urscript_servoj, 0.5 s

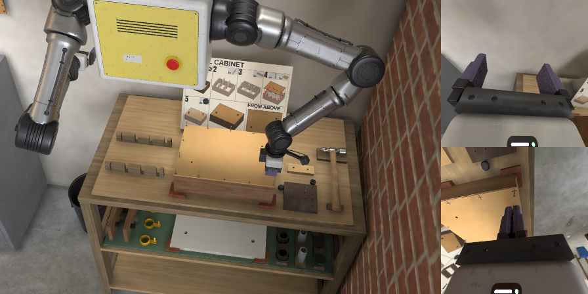R joints 13 78 -119 125 -20 -49 19, -35 -384 195, 0 0 -100, -100 0 0, 2. L joints -54 7 18 140 36 -12 158, 249 342 392, 97 5 -22, 3 -100 -8, 94. Torso joints 611. Base. Camera -1106 -267 1416, 69 4 -73, 11 -99 5
servoj([0.2311, 1.3593, -2.0724, 2.1858, -0.3448, -0.8598, 0.3310]) # right
rq_move(250) # right
servoj([-0.9395, 0.1187, 0.3225, 2.4506, 0.6266, -0.2066, 2.7509]) # left
rq_move(0) # left
set_torso([0.611])
set_base([0.000, 0.000, 0.0000])

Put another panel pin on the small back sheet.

servoj([0.1879, 1.0930, -2.0556, 2.2805, -0.2609, -1.2054, 0.3143]) # right
rq_move(255) # right
servoj([-0.9393, 0.1187, 0.3246, 2.4534, 0.6270, -0.2101, 2.7521]) # left
set_torso([0.610])
